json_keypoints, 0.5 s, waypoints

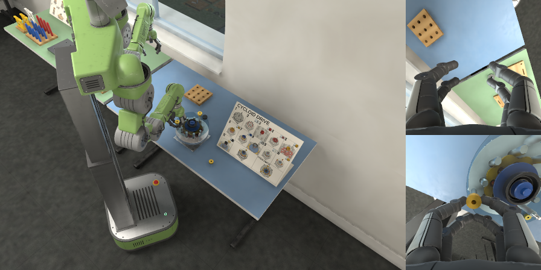R 307 100 141, -1 0 -100, 85 -52 0, 20, tips 18 -17 146, 18 19 147, -18 7 142, -18 -6 142. L 282 519 349, 1 0 -100, -100 6 -1, 56, tips 19 36 146, 18 -36 146, -18 -36 146, -18 36 146. Base. Camera 17 -1002 1462, 24 58 -78, 94 -34 4
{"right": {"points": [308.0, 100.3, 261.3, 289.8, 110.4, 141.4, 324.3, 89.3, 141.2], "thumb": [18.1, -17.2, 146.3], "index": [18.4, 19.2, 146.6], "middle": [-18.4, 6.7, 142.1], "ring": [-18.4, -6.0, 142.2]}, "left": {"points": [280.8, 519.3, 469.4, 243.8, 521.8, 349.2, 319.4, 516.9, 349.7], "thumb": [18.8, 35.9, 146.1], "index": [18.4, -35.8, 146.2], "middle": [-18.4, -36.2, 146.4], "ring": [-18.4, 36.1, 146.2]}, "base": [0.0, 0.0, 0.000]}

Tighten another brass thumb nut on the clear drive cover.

{"right": {"points": [298.8, 115.8, 261.6, 299.5, 128.4, 141.6, 296.1, 103.8, 141.6], "thumb": [18.1, -1.1, 139.2], "index": [18.4, -6.3, 135.4], "middle": [-18.4, -4.4, 136.5], "ring": [-18.4, 4.9, 136.6]}, "left": {"points": [280.6, 519.3, 469.5, 243.5, 521.8, 349.2, 319.5, 516.9, 349.7], "thumb": [18.8, 36.1, 146.1], "index": [18.4, -36.1, 146.3], "middle": [-18.4, -36.5, 146.4], "ring": [-18.4, 36.4, 146.2]}, "base": [0.1, -0.1, 0.000]}
